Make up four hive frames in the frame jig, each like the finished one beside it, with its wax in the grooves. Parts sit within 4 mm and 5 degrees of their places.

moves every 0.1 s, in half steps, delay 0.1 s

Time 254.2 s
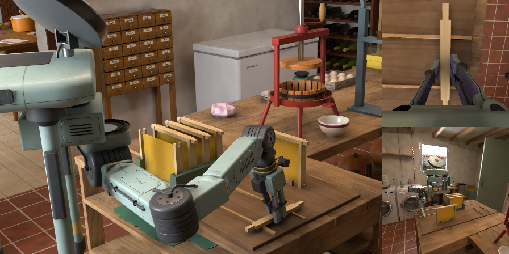C518 R551678599520597517564500423021e485634518

hold
hold
hold
R500488500
R499472502
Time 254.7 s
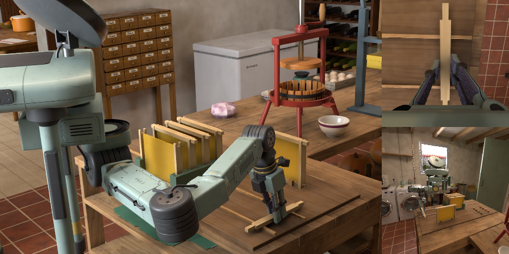C518 R551678599520597517564500423021e485634518

R490450509500496500500
R480434517500490500500
R468420531500482500500
R455414545500474500500
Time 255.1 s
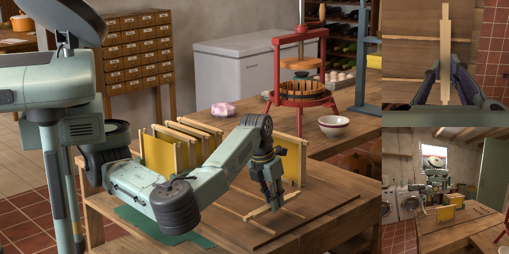C518 R548666602520596518567500426021e486627520

R446416554500468500500
R439418559501464502500
R432426559501464502500
R425432561501460502500
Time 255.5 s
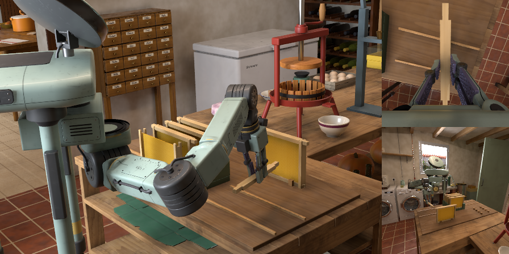C518 R538650612516596521581499441021e490620523

R418438561501454502500
R416442559501452502500
R413450556501452502500e540482542
R407456558501448502500
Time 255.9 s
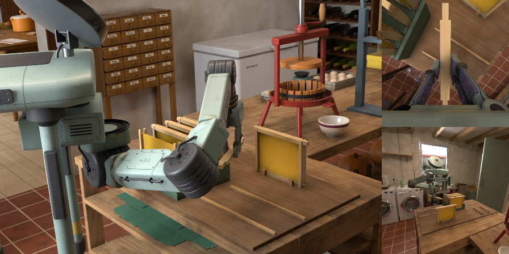C518 R519635627507597525597499474021e498612532

R404462557501448502500
R401466558501448502500
R399470560501450502500
R404478563501452502500
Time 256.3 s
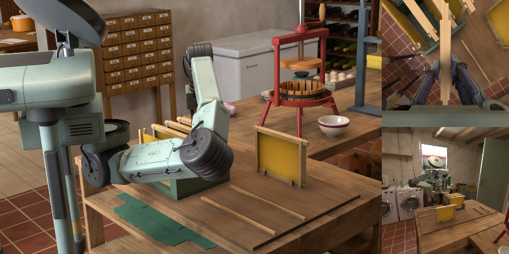C518 R500627637499597526600499507021e505608541

R407484571501450502500
R413492577501450502500
R420504579501454502500
R431518574501460502500
